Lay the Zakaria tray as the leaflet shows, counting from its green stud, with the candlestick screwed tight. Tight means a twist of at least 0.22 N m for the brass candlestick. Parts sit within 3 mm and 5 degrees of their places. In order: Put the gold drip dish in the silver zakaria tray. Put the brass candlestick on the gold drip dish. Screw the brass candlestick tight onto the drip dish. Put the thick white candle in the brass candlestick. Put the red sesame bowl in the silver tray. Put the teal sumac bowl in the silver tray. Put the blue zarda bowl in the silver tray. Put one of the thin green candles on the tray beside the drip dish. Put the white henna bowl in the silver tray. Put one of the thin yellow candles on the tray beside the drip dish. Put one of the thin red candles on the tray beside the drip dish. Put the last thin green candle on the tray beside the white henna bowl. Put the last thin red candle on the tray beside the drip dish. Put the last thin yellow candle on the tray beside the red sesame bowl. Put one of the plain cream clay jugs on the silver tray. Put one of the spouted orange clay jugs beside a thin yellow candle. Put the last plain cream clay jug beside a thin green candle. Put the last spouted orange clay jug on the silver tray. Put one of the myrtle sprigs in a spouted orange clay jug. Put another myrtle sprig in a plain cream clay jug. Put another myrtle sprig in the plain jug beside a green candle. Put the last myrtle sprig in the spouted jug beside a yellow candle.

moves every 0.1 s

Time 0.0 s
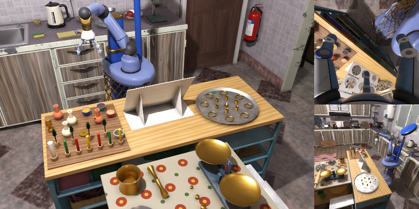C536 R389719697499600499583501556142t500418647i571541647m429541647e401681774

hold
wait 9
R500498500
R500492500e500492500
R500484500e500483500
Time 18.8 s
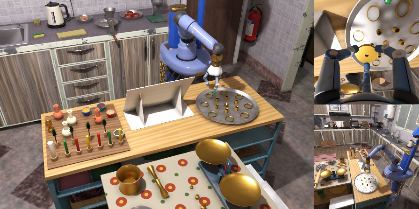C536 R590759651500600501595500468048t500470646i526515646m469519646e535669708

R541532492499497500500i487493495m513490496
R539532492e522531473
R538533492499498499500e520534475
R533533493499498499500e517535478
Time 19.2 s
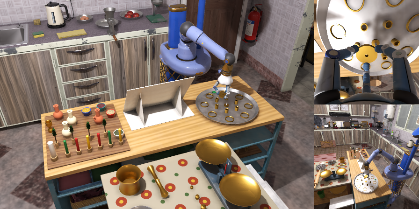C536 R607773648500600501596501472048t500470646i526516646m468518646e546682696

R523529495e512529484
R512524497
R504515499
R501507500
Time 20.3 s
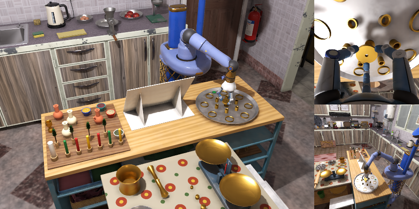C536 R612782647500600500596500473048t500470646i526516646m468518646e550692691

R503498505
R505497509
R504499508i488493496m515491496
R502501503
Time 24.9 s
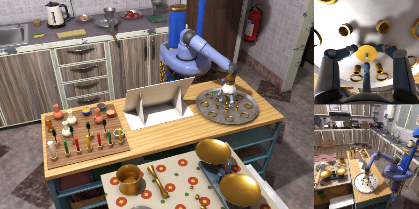C536 R613789649501600498596499473055t500467646i529517647m466520646e550694690

R497488503t500488500i510506500m491505500
R492480506m494503500
R487472509500499500500m497501500
R482465513i503502500m501499500
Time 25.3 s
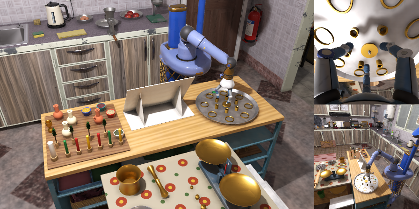C536 R609779653501600498597498474074t500456646i538522647m460523646e546688694

R479460515501499500500
R477458517501498500500
R476458517501498501500
R476459518501498501500
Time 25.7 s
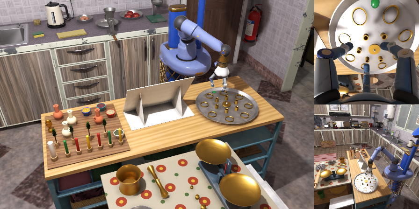C536 R600761660501600498597499476074t500456646i539523647m461523647e536675703

R475459518
R474460519501499500500
R473461519502498500500
R472461520
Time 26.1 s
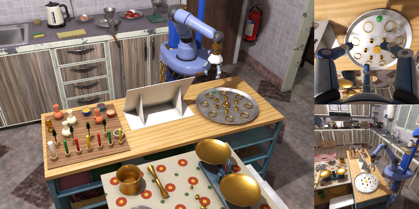C536 R588744669501600498598499479074t500456646i539523647m461523647e527664717

R472463521501499501500
R470464522501498501500
R469465522
R469469522501499500500
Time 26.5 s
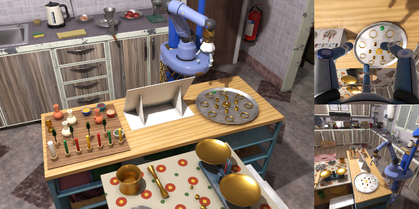C536 R576729678501600498598499481074t500456646i539523647m461523647e519657734

R470472522501498500500
R474478519
R481484514
R489491507
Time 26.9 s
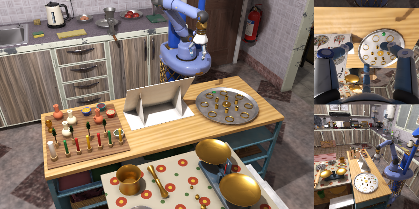C536 R566721686501600498598499482074t500456646i539523647m461523647e511656746

hold
hold
hold
hold
B500498500
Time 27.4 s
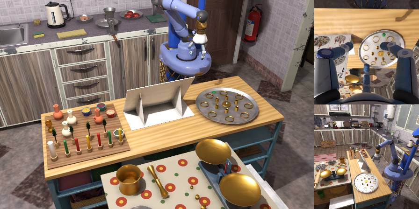C536 R566721686500600499598499482074t500456646i539523647m461523647e511656747

R500500500 B500494500
B500489500
B500484499
B500480499
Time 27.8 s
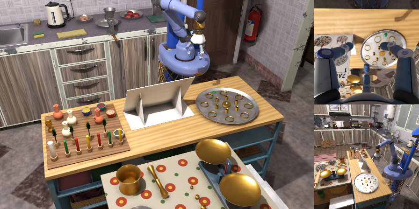C536 R562721685500600499598499482074t500456646i539523647m461523647e507656746

B500475500
B500471499
B500467499
B500464499
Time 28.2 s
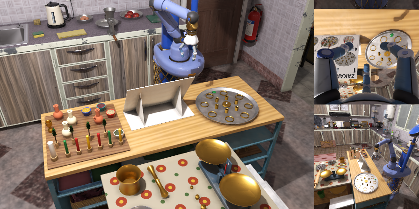C536 R550721681500600499598499482074t500456646i539523647m461523647e495656742

B500460499
B500457499
B500454499
B500451499
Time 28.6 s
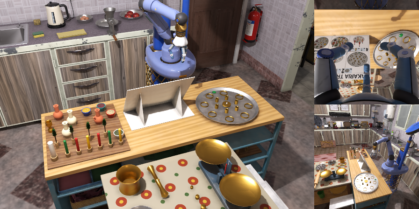C536 R532721675500600499598499482074t500456646i539523647m461523647e477656736

B500448498
B500446498
B500445499
B500443499
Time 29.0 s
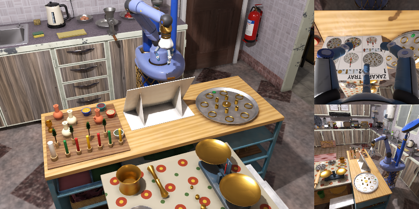C536 R509721668500600499598499481074t500456646i539523647m461523647e455656730

B500442498
B500442498
B500441499
B500442499
